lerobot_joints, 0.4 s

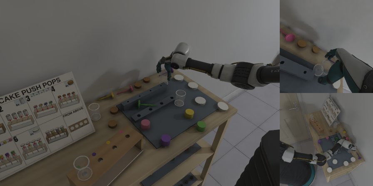R joints 22 46 58 22 -57 35, 452 -682 82, 0 0 -100, 63 -78 0, 74, tips 15 2 125, 24 91 126, 7 91 126, -10 40 66, -21 39 60. Torso joints 459. Base. Camera 468 343 803, 9 -76 -65, -99 -12 1
{"j1.pos": 21.7, "j2.pos": 46.0, "j3.pos": 58.2, "j4.pos": 21.8, "j5.pos": -56.6, "j6.pos": 34.9, "grip.pos": 77, "thumb_x.pos": 15.2, "thumb_y.pos": 1.8, "thumb_z.pos": 124.7, "index_x.pos": 24.1, "index_y.pos": 90.9, "index_z.pos": 125.6, "middle_x.pos": 6.5, "middle_y.pos": 91.4, "middle_z.pos": 125.5, "ring_x.pos": -9.7, "ring_y.pos": 40.5, "ring_z.pos": 65.7, "little_x.pos": -21.2, "little_y.pos": 39.1, "little_z.pos": 59.7, "t1.pos": 459.4, "forward.pos": 0.0, "left.pos": 0.0, "turn_left.pos": 0.0}

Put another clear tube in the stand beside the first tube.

{"j1.pos": 21.7, "j2.pos": 46.0, "j3.pos": 58.2, "j4.pos": 21.8, "j5.pos": -56.6, "j6.pos": 34.9, "grip.pos": 63, "thumb_x.pos": 15.3, "thumb_y.pos": 7.8, "thumb_z.pos": 124.7, "index_x.pos": 24.1, "index_y.pos": 84.7, "index_z.pos": 125.6, "middle_x.pos": 6.5, "middle_y.pos": 82.6, "middle_z.pos": 125.5, "ring_x.pos": -9.7, "ring_y.pos": 41.2, "ring_z.pos": 65.5, "little_x.pos": -20.6, "little_y.pos": 39.3, "little_z.pos": 59.9, "t1.pos": 459.4, "forward.pos": 0.0, "left.pos": 0.0, "turn_left.pos": 0.0}
